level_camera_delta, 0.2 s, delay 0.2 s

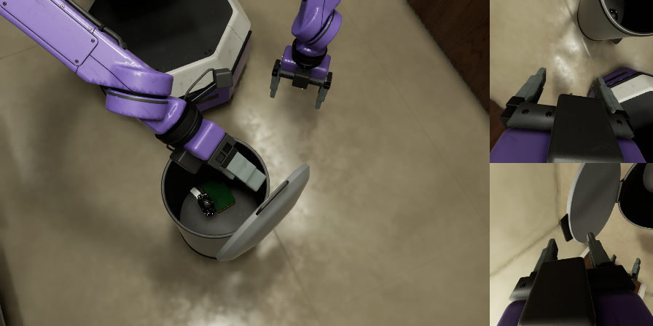R 14 632 215, 65 70 -29, -52 69 50, 59. L 141 856 480, -5 98 -17, -97 0 26, 94. Camera 1278, 3 94 35, 100 -3 0

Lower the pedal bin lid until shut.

R535537486500500499500 L500500500
